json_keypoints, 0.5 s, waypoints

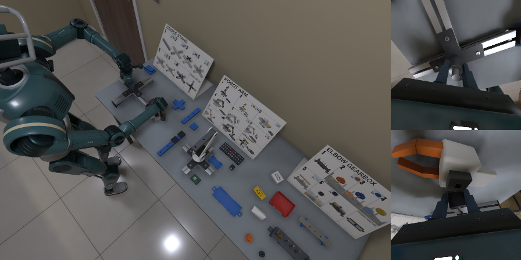R 489 65 22, -24 53 -81, -91 -42 0, 38. L 415 226 85, 0 0 -100, -16 -99 0, 29. Base. Camera 438 -701 1158, 20 41 -89, 93 -35 5
{"right": {"points": [517.7, 1.0, 120.2, 515.3, 76.5, 22.6, 462.9, 52.5, 22.4]}, "left": {"points": [415.5, 225.6, 204.8, 411.1, 201.8, 84.7, 419.1, 250.1, 84.9]}, "base": [0.0, 0.0, 0.000]}

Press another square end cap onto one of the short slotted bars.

{"right": {"points": [515.2, 6.3, 120.5, 508.3, 79.8, 22.9, 465.0, 60.1, 22.8]}, "left": {"points": [415.2, 225.0, 205.7, 411.9, 208.1, 85.6, 417.8, 243.5, 85.8]}, "base": [0.1, -0.1, 0.000]}
